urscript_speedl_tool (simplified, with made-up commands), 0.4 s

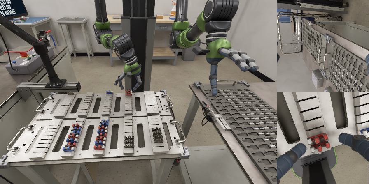R -49 430 609, -20 98 -6, -98 -20 10, 69, tips 0 -34 146, 12 31 147, -12 74 147. L 272 208 335, 6 47 -88, -3 88 47, 126, tips 0 75 145, 12 -74 147, -12 -74 147. Base. Camera 512, 1 61 80, 100 -2 0

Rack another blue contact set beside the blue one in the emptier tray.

right: speedl(in_tool([0.097, 0.051, 0.017, -0.51, 0.58, -1.64]), a=5)
right: rq_move(115)
right: set_thumb([0.000, 0.000, 0.000])
right: set_index([0.000, 0.000, 0.000])
right: set_middle([0.000, 0.000, 0.000])
left: speedl(in_tool([-0.001, 0.000, 0.001, 0.00, 0.00, 0.00]), a=5)
left: rq_move(0)
left: set_thumb([0.000, 0.000, 0.000])
left: set_index([0.000, 0.000, 0.000])
left: set_middle([0.000, 0.000, 0.000])
set_base([0.000, 0.000, 0.000])
